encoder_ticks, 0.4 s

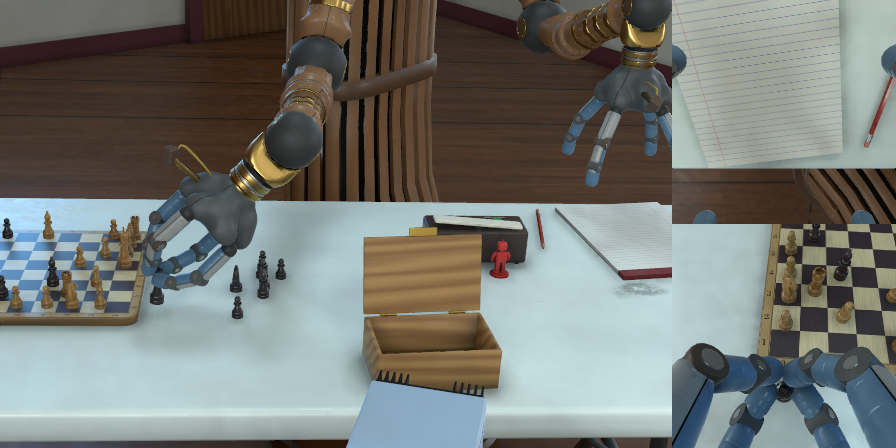R joints 82 22 -30 78 -33 -88 -147, 253 -915 78, -47 -53 -71, -19 85 -50, 13, tips 0 -15 175, 12 0 173, 4 18 176, -18 -3 176. L joints -33 23 -2 92 1 -115 125, 578 -105 128, 0 0 -100, 0 -100 0, 195, tips 0 110 179, 110 0 179, 0 -110 179, -110 0 179. Torso joints 436. Camera 1402 -1882 811, -59 70 -40, 75 65 4
2975,2296,1701,2938,1671,1045,378,13,0,-15,175,12,0,173,4,18,176,-18,-3,176,1667,2306,2030,3097,2056,741,3473,195,0,110,179,110,0,179,0,-110,179,-110,0,179,436

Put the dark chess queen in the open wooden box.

2976,2303,1708,2996,1673,995,338,0,0,-15,175,11,0,173,0,12,174,-12,0,174,1667,2307,2030,3097,2056,741,3473,195,0,110,179,110,0,179,0,-110,179,-110,0,179,435
